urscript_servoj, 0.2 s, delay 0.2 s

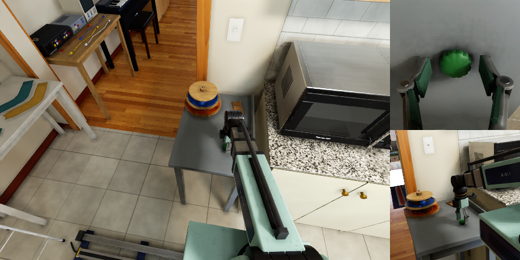R joints -11 75 55 60 0 -75 -93, 596 106 28, 0 0 -100, -97 -24 0, 61. Torso joints 693. Camera 28 182 895, 59 10 -80, 17 -99 0
servoj([-0.1907, 1.3114, 0.055, 0.060, 0.0012, -1.3096, -1.6277])
rq_move(92)
set_torso([0.693])

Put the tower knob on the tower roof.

servoj([-0.1925, 1.2959, 0.056, 0.061, 0.0010, -1.2939, -1.6211])
